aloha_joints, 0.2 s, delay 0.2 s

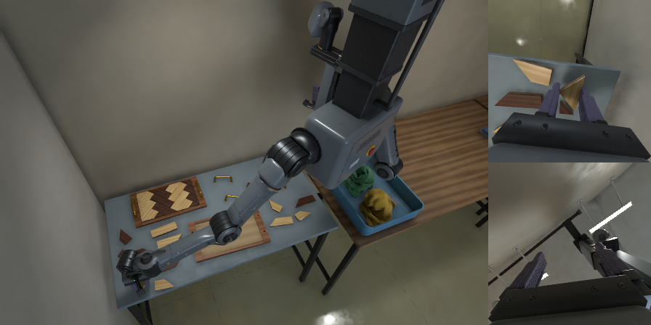R joints -35 7 0 138 -2 66 -1, 267 -229 557, 17 13 98, -8 99 -12, 94. L joints 9 34 67 49 -31 -82 -64, 235 778 55, 0 1 -100, 39 92 1, 38. Torso joints 514. Camera -336 798 1305, 48 -46 -75, -66 -75 4
[0.154, 0.596, 1.177, 0.847, -0.533, -1.431, -1.119, 0.40, -0.605, 0.129, 0.008, 2.412, -0.036, 1.161, -0.021, 1.00, 0.514]

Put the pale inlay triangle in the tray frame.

[0.151, 0.432, 1.193, 1.093, -0.436, -1.546, -0.898, 0.37, -0.605, 0.129, 0.008, 2.412, -0.036, 1.161, -0.021, 1.00, 0.514]
